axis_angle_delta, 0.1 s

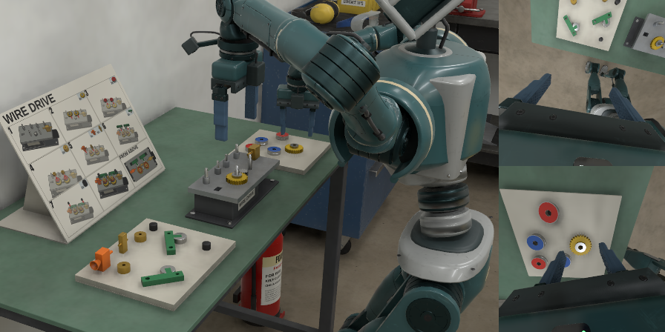R 408 -342 57, 0 0 -100, -96 -27 0, 63. L 286 303 320, 0 0 -100, 0 -100 0, 110. Base. Camera -234 1415 791, 37 -83 -41, -91 -42 3

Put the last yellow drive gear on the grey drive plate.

right position: 0.2 0.6 -0.7; rotation: 0.00 0.00 -1.00 7.7
base: 0.0 0.0 0.0
